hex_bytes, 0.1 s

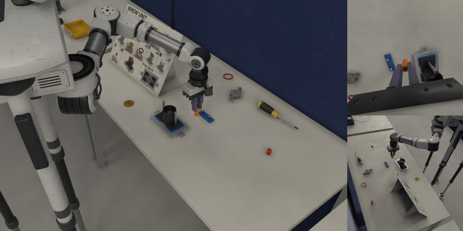R 93 882 1051, 1 100 0, -81 1 -59, 15. Base. Camera 988, 0 66 75, 100 0 0

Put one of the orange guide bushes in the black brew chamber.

72289C785800800800FFF800800800
